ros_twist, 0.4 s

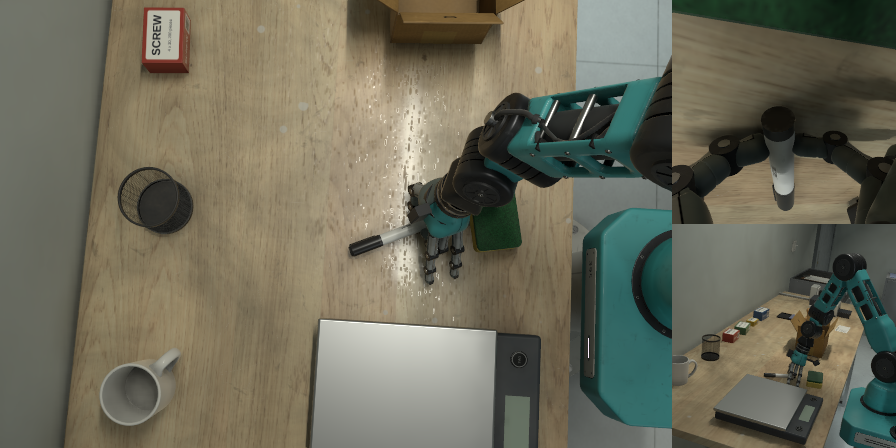R 405 -60 5, 23 22 -95, -43 90 11, 11, tips 0 -15 107, 19 80 113, 0 10 108, -19 75 117. Camera 519 59 985, 1 -12 -99, -100 -6 0

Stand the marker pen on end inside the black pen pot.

twist: {linear: {x: 0.000, y: 0.000, z: 0.086}, angular: {x: 0.00, y: 0.00, z: 0.00}}
gripper: {position: 0.000}
thumb: {thumb_x: 0.000, thumb_y: 0.000, thumb_z: 0.000}
index: {index_x: 0.000, index_y: -0.012, index_z: 0.008}
middle: {middle_x: 0.000, middle_y: -0.002, middle_z: 0.000}
ring: {ring_x: 0.000, ring_y: -0.004, ring_z: 0.002}
